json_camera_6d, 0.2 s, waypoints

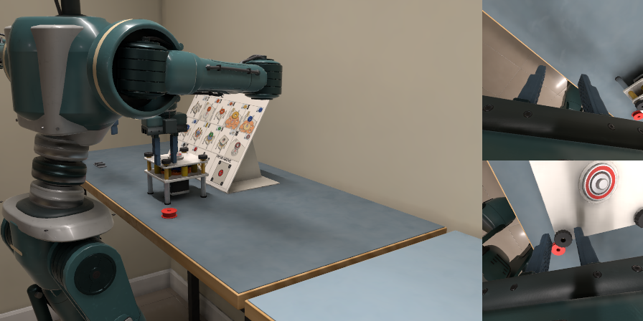R -200 -3 1382, 0 97 24, 86 -12 50, 35. L -412 -94 1593, 0 97 24, 89 11 -44, 50. Base. Camera 455, 0 -97 -24
{"right": {"position": [-0.200, -0.003, 1.382], "rotation": [-0.518, -0.210, 0.829, 0.855, -0.123, 0.503], "gripper": 0.035}, "left": {"position": [-0.412, -0.094, 1.593], "rotation": [0.450, -0.217, 0.866, 0.893, 0.106, -0.438], "gripper": 0.050}, "base": [0.000, 0.000, 0.000]}

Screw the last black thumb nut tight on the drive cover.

{"right": {"position": [-0.200, -0.003, 1.383], "rotation": [-0.831, -0.138, 0.539, 0.556, -0.198, 0.807], "gripper": 0.035}, "left": {"position": [-0.411, -0.094, 1.593], "rotation": [0.457, -0.217, 0.862, 0.889, 0.109, -0.444], "gripper": 0.050}, "base": [0.000, 0.000, 0.000]}
